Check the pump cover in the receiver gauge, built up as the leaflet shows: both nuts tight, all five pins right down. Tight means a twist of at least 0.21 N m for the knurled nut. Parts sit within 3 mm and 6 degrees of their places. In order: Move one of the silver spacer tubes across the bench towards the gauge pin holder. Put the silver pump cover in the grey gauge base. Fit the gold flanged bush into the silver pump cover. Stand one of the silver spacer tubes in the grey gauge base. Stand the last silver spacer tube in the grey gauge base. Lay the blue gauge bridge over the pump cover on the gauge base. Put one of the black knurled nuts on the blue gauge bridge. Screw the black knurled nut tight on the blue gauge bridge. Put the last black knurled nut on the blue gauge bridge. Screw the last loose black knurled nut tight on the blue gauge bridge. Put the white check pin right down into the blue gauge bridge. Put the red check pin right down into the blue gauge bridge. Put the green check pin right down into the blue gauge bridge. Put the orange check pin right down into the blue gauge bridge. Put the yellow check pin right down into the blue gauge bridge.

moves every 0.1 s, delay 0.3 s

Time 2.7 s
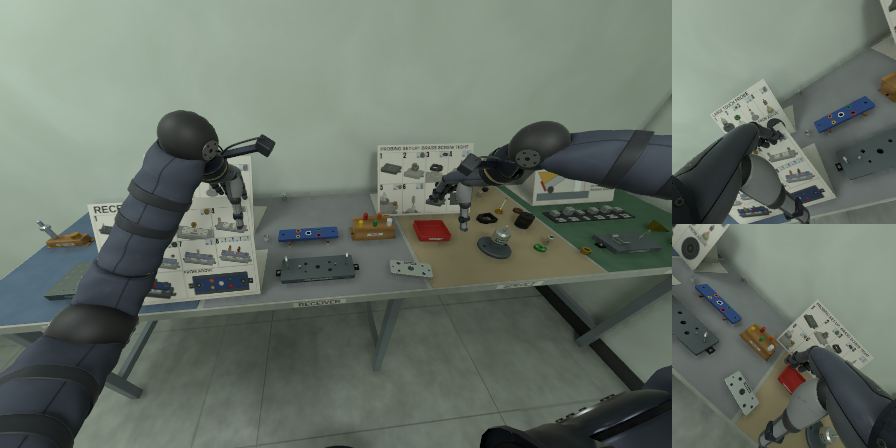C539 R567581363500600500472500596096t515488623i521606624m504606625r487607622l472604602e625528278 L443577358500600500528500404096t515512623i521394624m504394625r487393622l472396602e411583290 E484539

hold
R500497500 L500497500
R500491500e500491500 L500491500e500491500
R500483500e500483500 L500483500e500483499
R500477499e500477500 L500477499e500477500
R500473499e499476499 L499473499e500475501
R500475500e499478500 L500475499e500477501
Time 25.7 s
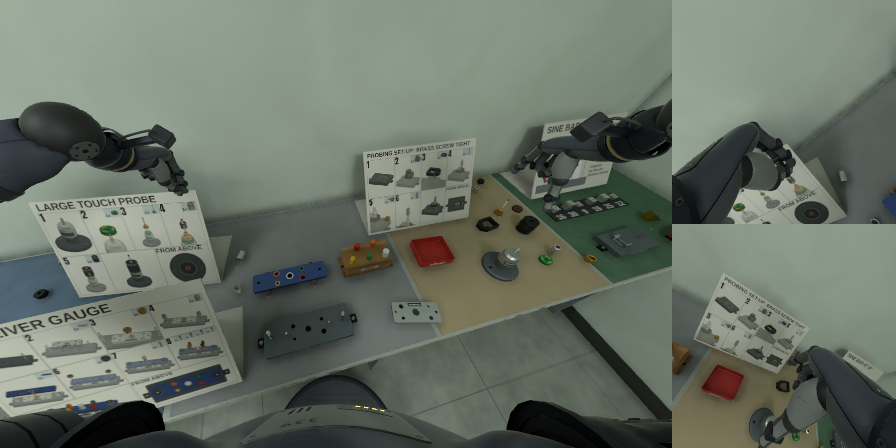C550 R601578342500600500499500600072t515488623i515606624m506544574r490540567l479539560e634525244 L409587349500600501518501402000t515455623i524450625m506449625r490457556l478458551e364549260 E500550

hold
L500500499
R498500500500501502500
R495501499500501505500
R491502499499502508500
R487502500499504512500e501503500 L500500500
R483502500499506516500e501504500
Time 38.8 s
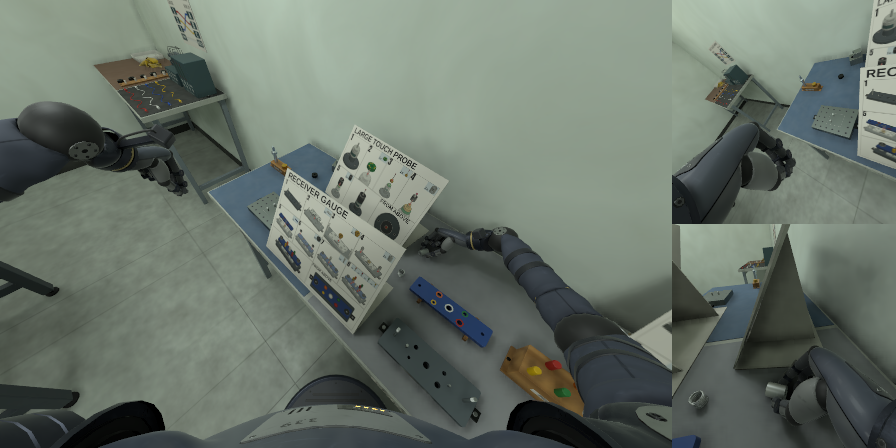C550 R578666360440577478467500594007t515530624i516560625m506544569r490540561l479540555e608606274 L409587348500600500518500402000t515455623i524450625m506449625r490457556l478458551e364549260 E500550

R501478498e514491490
R505472493t505520493m500500497r500501498l500501498
R510470488
R516467483
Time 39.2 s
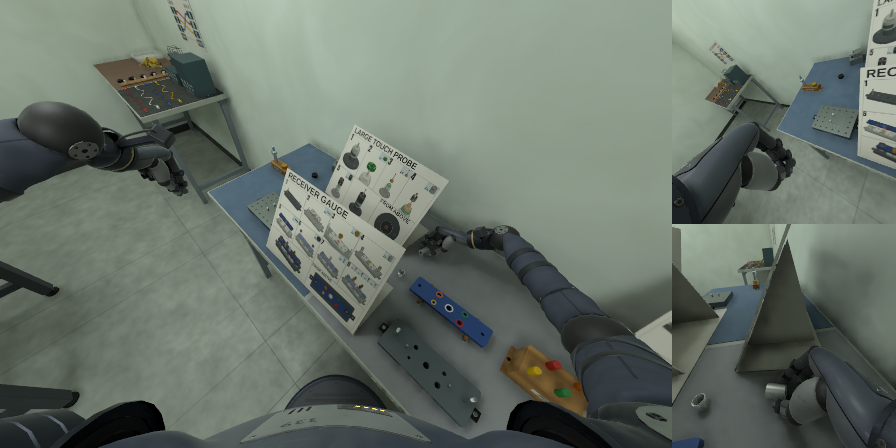C550 R578663360440577479468500595007t513530624i518560626m506544566r490541558l479541553e610605273 L409587348500600500518500402000t515455623i524450625m506449625r490457556l478458551e364549259 E500550

R520468479m500501498r499501499l500501499
R519474481
R514482485
R507491492
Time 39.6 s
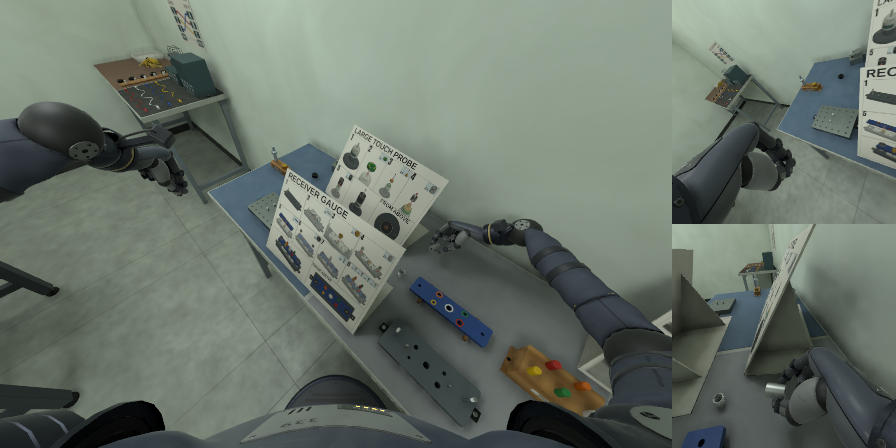C550 R583650354440577479468500595007t515531624i518561626m506544564r490541557l478541551e619599266 L409587348501600500518500402000t515455623i524450625m506449625r490457556l478458551e364549259 E500550

R503497498t505520494r500501499
hold
hold
hold
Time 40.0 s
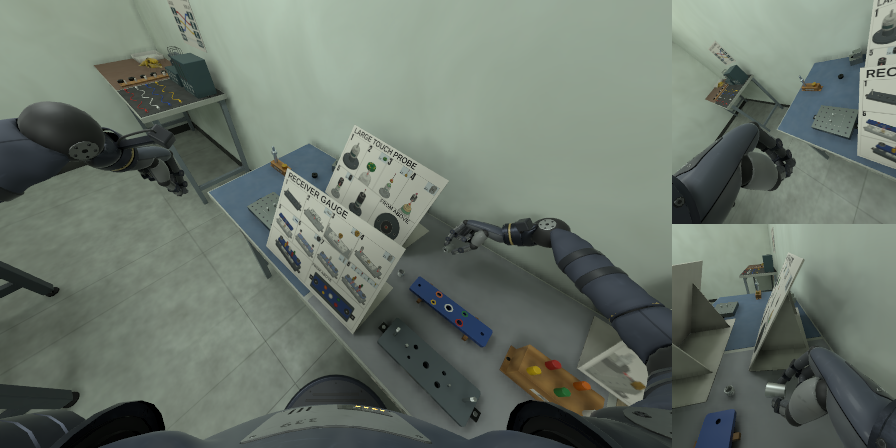C550 R588643349440577479468500595007t515531624i518561626m506545562r490542556l478542551e625594259 L409587349500600500518500402000t515455623i524450625m506449625r490457556l478458551e364549260 E500550

hold
R505500496500503496500
R511500492499505490500
R516499489499507486500
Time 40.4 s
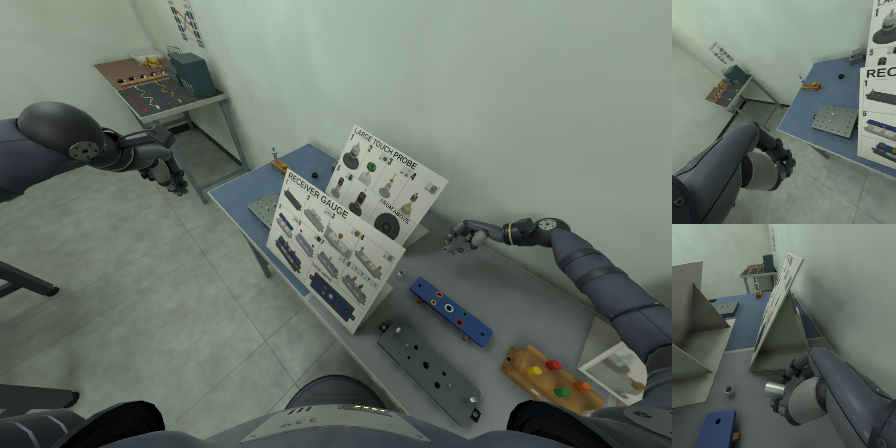C550 R588644349439577479468500595008t517530624i518560626m506545562r490543556l478542551e625594260 L409587348500600500518500402000t515455623i524450625m506449625r490457556l478458551e364549260 E500550

R518499487499508484500
R519500486499509483500
R519500486498509483500
R519500486498509484500
